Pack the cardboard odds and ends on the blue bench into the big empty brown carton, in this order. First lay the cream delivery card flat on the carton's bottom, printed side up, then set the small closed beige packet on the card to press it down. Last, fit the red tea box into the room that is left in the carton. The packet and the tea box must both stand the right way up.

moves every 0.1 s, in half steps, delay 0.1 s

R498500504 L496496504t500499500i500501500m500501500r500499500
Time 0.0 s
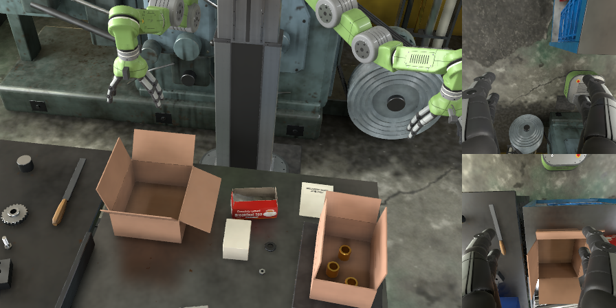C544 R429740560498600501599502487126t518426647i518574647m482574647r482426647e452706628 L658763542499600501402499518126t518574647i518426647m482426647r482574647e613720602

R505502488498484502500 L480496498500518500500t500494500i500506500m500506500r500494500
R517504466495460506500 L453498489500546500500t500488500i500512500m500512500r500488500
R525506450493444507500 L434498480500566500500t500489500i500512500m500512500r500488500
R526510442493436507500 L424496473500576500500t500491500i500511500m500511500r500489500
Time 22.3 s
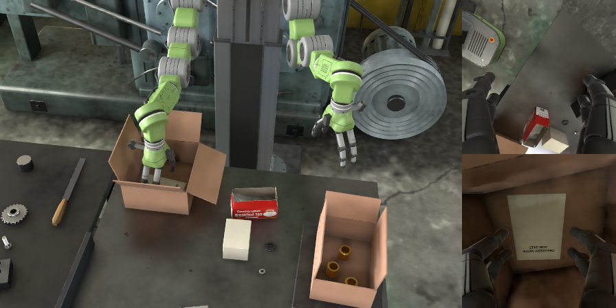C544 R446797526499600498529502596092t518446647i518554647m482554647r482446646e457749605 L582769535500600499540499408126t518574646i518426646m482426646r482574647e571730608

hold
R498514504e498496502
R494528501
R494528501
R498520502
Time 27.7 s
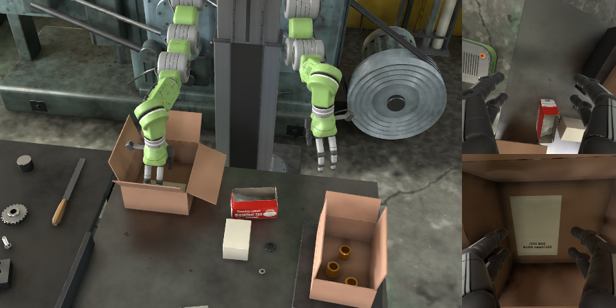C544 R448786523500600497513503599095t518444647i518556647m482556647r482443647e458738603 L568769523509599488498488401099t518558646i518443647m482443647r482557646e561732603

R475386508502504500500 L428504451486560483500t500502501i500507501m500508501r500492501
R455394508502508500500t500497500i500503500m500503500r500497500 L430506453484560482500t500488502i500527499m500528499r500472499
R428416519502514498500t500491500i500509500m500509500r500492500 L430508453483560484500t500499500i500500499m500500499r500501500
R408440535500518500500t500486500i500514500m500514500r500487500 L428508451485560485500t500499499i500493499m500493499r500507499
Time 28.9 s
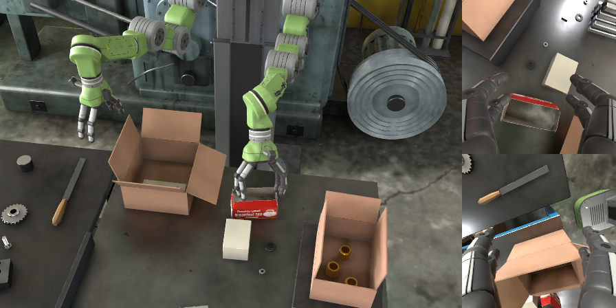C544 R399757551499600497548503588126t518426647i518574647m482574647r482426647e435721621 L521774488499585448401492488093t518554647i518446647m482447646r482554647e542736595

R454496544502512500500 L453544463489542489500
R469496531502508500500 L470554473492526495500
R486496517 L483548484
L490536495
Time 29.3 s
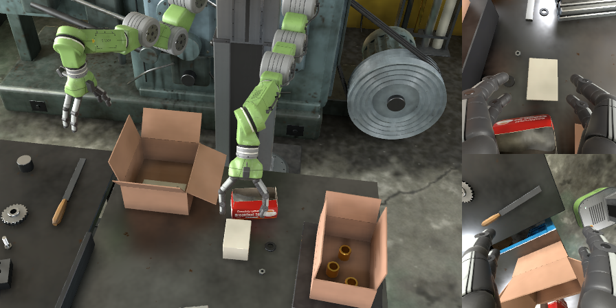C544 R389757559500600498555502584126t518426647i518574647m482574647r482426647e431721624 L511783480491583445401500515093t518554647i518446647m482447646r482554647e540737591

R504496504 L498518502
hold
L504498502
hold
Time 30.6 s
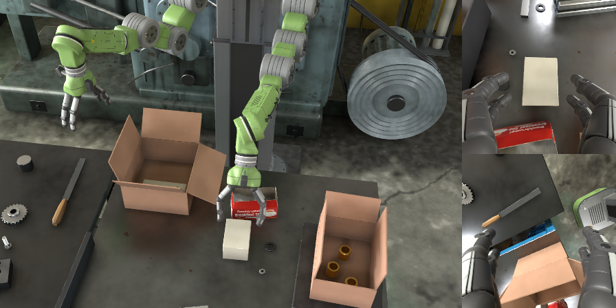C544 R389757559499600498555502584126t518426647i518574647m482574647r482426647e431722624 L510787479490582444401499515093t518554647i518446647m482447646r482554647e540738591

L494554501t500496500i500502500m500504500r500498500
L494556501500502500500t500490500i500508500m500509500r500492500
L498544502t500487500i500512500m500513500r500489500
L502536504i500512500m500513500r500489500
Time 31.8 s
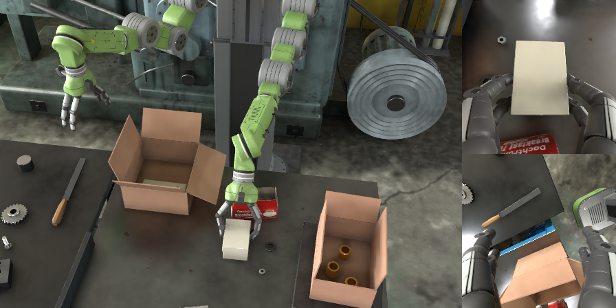C544 R389757559499600498555502584126t518426647i518574647m482574647r482426647e431722624 L509802479490582444401500516065t518542647i518461646m482461646r482541647e539742590

L501476508
L501450508
L497412508
L495388512i500519497
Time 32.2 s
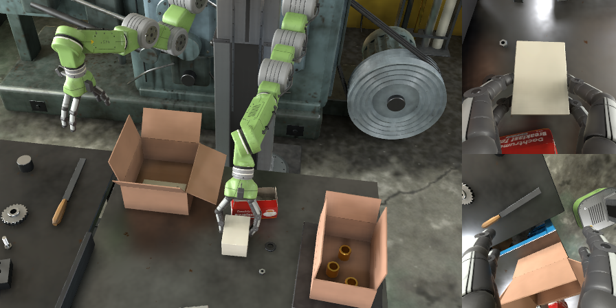C544 R389757559499600499555502584126t518426647i518574647m482574647r482426647e431722624 L508794480490582444401499516065t518542647i518461646m482461646r482541647e539741592

L491372515
L486370519
L476374522
L465386529500502500500
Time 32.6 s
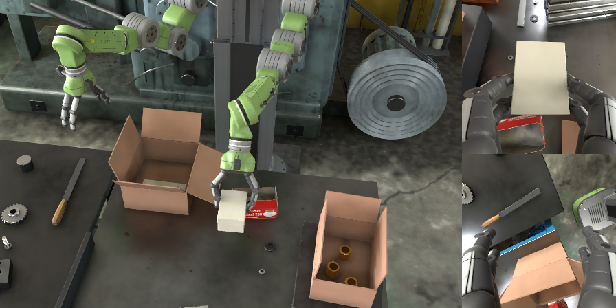C544 R389757559499600498555502584126t518426647i518574647m482574647r482426647e431722624 L504769483490582444401499517065t518542647i518461646m482461646r482541647e537731593

L443414547
L423442565498502500500
L413466574
L410476576498502500500
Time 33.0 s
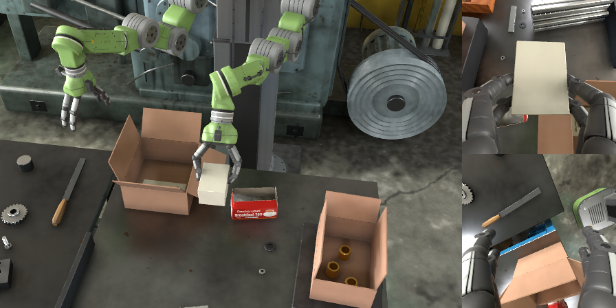C544 R389757559499600499555502584126t518426647i518574647m482574647r482426647e431722624 L488757495489582444402500518065t518542647i518461647m482461646r482541647e529728599

L410482576
L411484572500502500500
L411488568
L409488568498502500500
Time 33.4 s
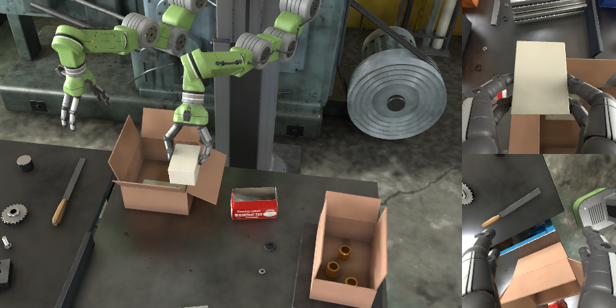C544 R389757559499600498555502584126t518426647i518574647m482574647r482426647e431722624 L471755509489582444402500519065t518542647i518461647m482461646r482541647e522728605

L407492569
L411500568500502502500
L432536556500504502500
L456574540
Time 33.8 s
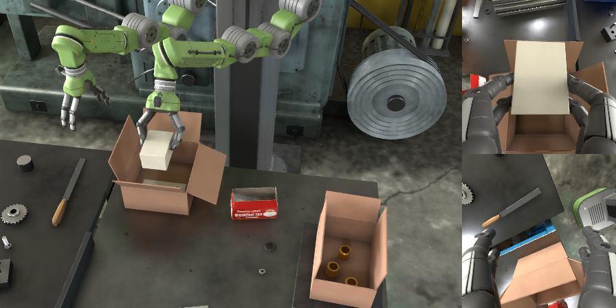C544 R389757559499600498555502584126t518426647i518574647m482574647r482426647e431722624 L450756522488582444402500521065t518542647i518461647m482461646r482541647e511727612

L482588520
L499578506
L504558500
R504496504 L504538500
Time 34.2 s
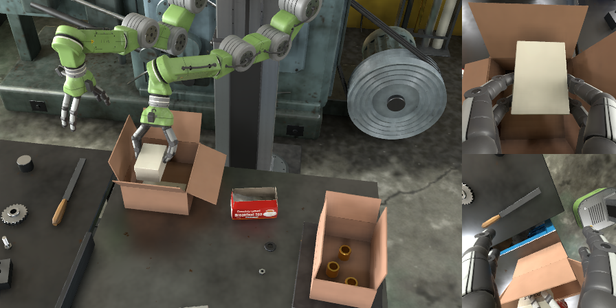C544 R389757559499600499555502584126t518426647i518574647m482574647r482426647e431722624 L446776526488582444402500521065t518542647i518461647m482461646r482541647e510739615

L502514502
hold
L504494504
hold
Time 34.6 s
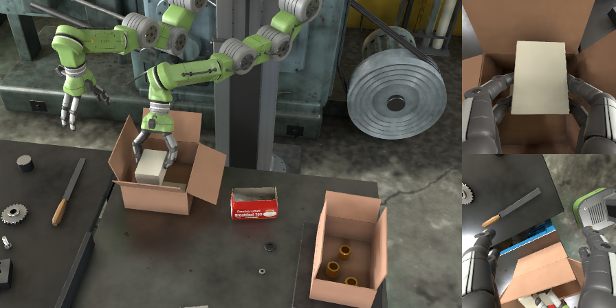C544 R389757559499600498555502584126t518426647i518574647m482574647r482426647e431722624 L446778525488582444402500522065t518542647i518461647m482461646r482541647e510740616

L504500502
L504520500
L506544501
L506558499498498500500
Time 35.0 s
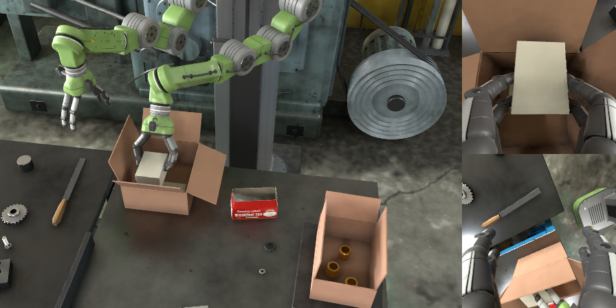C544 R389757559499600498555502584126t518426647i518574647m482574647r482426647e431722624 L446784525488582444402500522065t518542647i518461647m482461646r482541647e510743615

L505554494498498500500
L504546498
L506536501
L506526503
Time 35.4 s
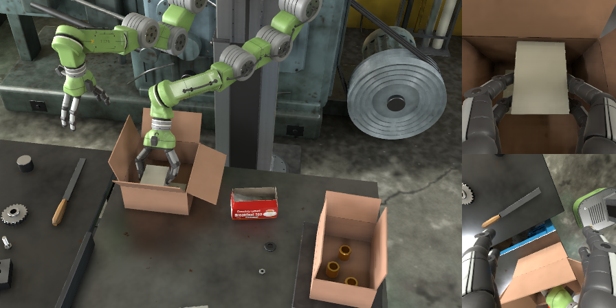C544 R389757559499600498555502584126t518426647i518574647m482574647r482426647e431722624 L447795524489582444402500521065t518542647i518461647m482461646r482541647e510748615

L504518502
L504518504
L502520504t500493500i500514498m500515498r500483498
L502514504t500498500i500505500m500505500r500494500
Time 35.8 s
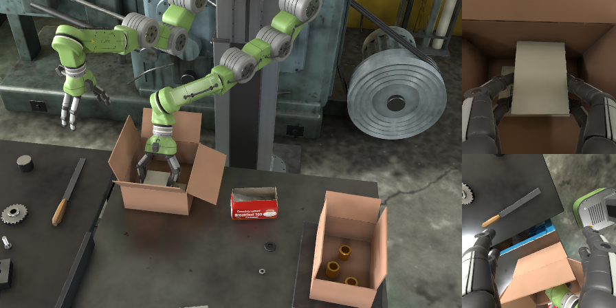C544 R389757559499600498555502584126t518426647i518574647m482574647r482426647e431722624 L447800524489582444402500521065t518542647i518461647m482461646r482541647e511749615

L502504504t500501500i500499500m500499500r500501500
Lt500501500i500499500m500499500r500501500
L502500504t500502500i500499500m500499500r500502500
Lt500503500i500498500m500498500r500502500
Lt500505500i500493500m500493500r500505500
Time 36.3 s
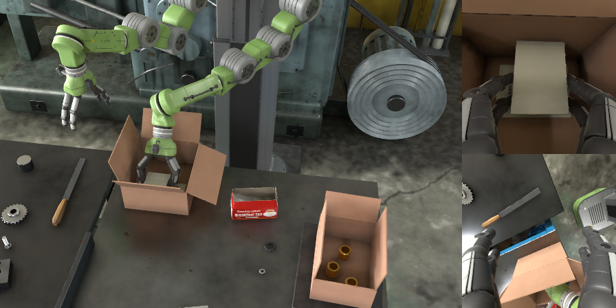C544 R389757559499600498555502584126t518426647i518574647m482574647r482426647e431722624 L446801524488582444402500521070t518544647i518459647m482458647r482544647e510750615

Lt500503500i500492500m500492500r500504500
Li500495500m500495500
L504494502
L504478502
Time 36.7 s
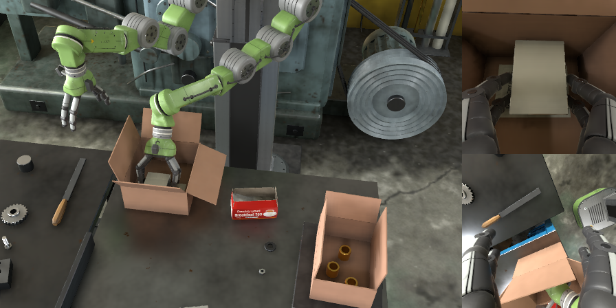C544 R389757559499600498555502584126t518426647i518574647m482574647r482426647e431722624 L446801524488582444402500521080t518548647i518452647m482452647r482547647e510750615

L504456500
L506428503
L512408503502498500500
L526404502508486505500
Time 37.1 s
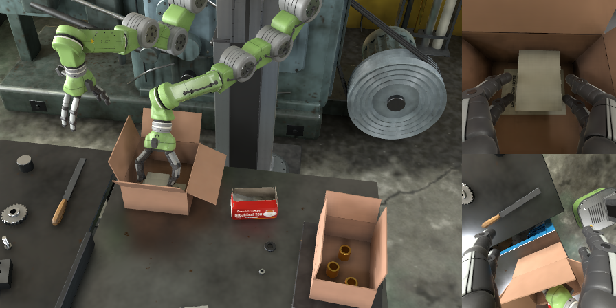C544 R389757559499600498555502584126t518426647i518574647m482574647r482426647e431722624 L446792524488582444402500521080t518548647i518452647m482452647r482548647e510747615

L544414498511474511500
L567444488517460516500
L588478480524450518500
L598496479526444521500
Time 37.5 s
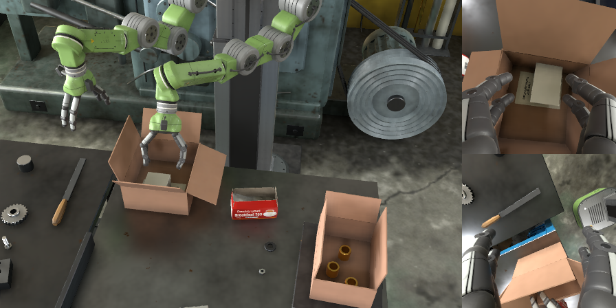C544 R389757559499600498555502584126t518426647i518574647m482574647r482426647e431722624 L458775522492586450401490498080t518548647i518452647m482452647r482548647e515738611

L600500483526444521500
L600500483526444521500
L600498483524446520500
L596496481524446520500
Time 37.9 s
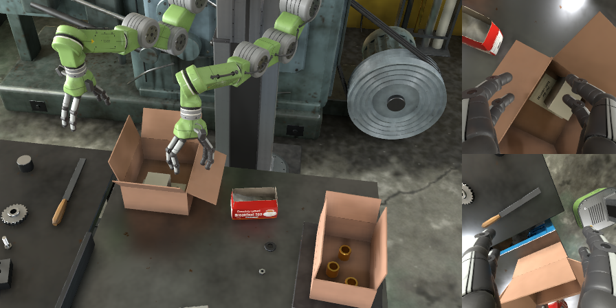C544 R389757559499600498555502584126t518426647i518574647m482574647r482426647e431722624 L477776519495593463411480460080t518548647i518452647m482452647r482548647e522737606

L592496479526444523500
L593498477526446523500
L595502477524446520500
L596502479524446520500
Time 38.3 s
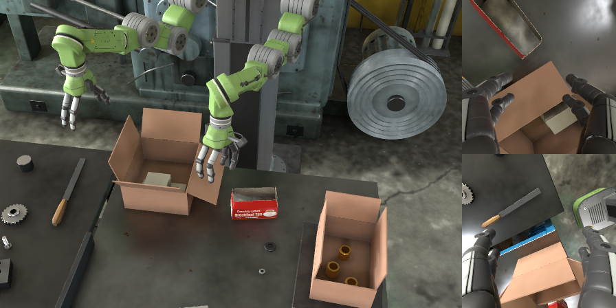C544 R389757559499600498555502584126t518426647i518574647m482574647r482426647e431722624 L497776515491597478439478424080t518548647i518452647m482452647r482548647e533734597

L596502479524446520500
L596504479524446522500
L594510481522448522500
L580520484518456518500
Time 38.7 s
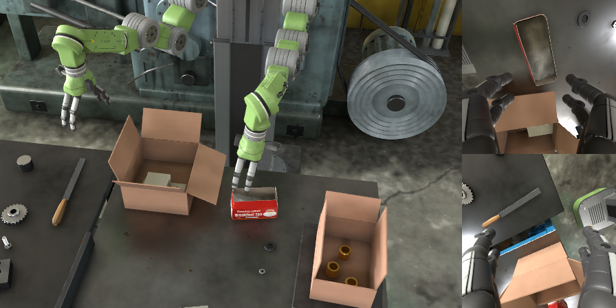C544 R389757559499600498555502584126t518426647i518574647m482574647r482426647e431722624 L520778510480598493484489402080t518548647i518452647m482452647r482548647e549730588

L559530488515468513500
L533534495507482507500
L510530503
R502498504500502500500 L501516506
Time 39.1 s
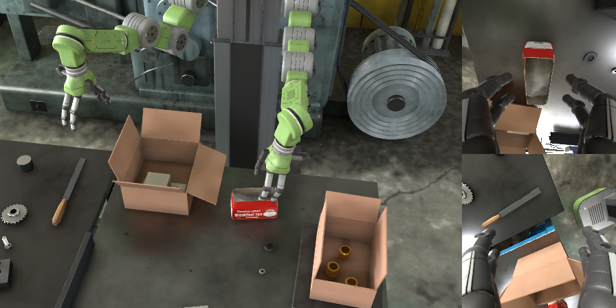C544 R390757559499600498555502584126t518426647i518574647m482574647r482426647e431722624 L530785507473596497505498400080t518548647i518452647m482452647r482548647e555732585

R502498504
L502498504
hold
L502502504
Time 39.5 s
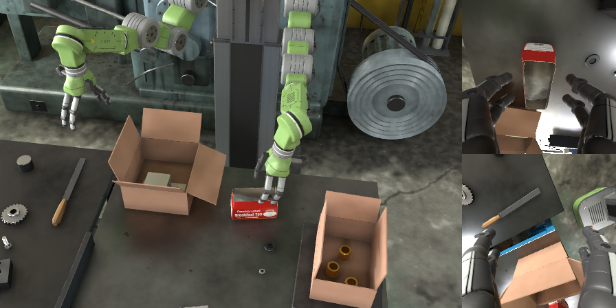C544 R389757559499600498555502583126t518426647i518574647m482574647r482426647e431722624 L530786507474596497505498400080t518548647i518452647m482452647r482548647e555732586

L499516506500504500500
L497530508500508500500
L497532508500506500500
L499526506500504500500t500497500i500502500m500503500r500498500
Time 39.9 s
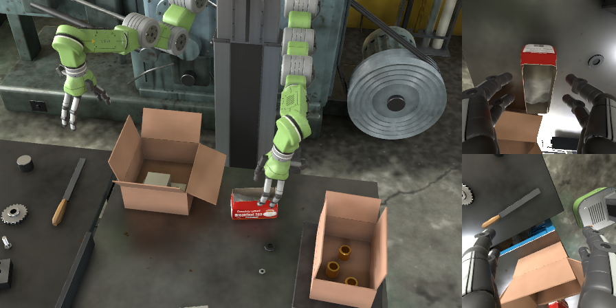C544 R389757559499600498555502583126t518426647i518574647m482574647r482426647e431722624 L529791508474596498501498400080t518548647i518452647m482452647r482548647e554734586

L502522504t500491500i500508500m500508500r500492500
L502518502t500488500i500511500m500512500r500488500
L504512504t500490500i500512500m500512500r500488500
Lt500491500i500512500m500511500r500489500
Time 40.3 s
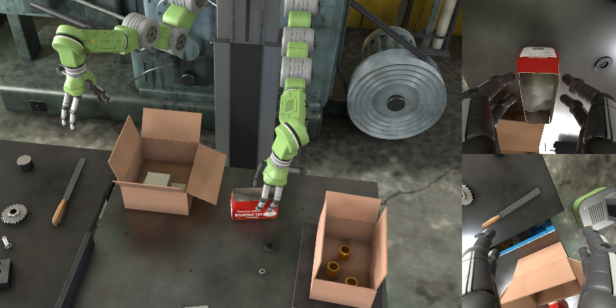C544 R389757559499600498555502583126t518426647i518574647m482574647r482426647e431722624 L529796507474596499500498400063t518538647i518460647m482460647r482539647e554735585

Lt500499499i500503499m500503499r500497499
R502498502 Lt500495498i500508498m500508498r500493498
Lt500491497i500513497m500514497r500487497
Lt500491498m500513498
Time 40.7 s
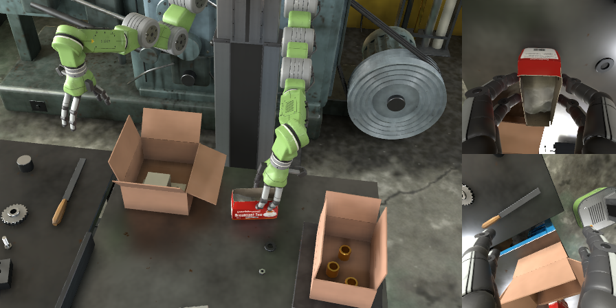C544 R389757559499600499555502583126t518426647i518574647m482574647r482426647e431722624 L529796507474596498500498400057t518536646i518463646m482463646r482536646e554736585

L501494506
L499472506t500492499
L496442504
L487408507500502500500
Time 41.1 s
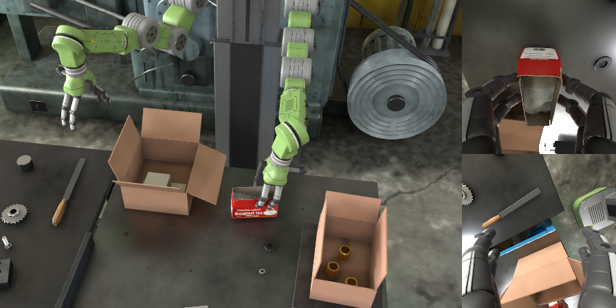C544 R389757559499600499555502583126t518426647i518574647m482574647r482426647e431722624 L529790507474596498500498400056t518535646i518464646m482464646r482535646e554733585

L474392516
L453398530500504500500
L430418543500506500500
L408452556500506500500
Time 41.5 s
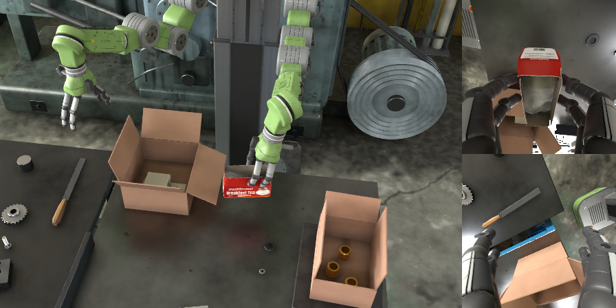C544 R389757559499600499555502583126t518426647i518574647m482574647r482426647e431722624 L521772511474596499498498400056t518535646i518464646m482464646r482535646e551725586

L398478561502508500500
L395494564502508502500
L398496563502508502500
L400494561502508500500e447498525
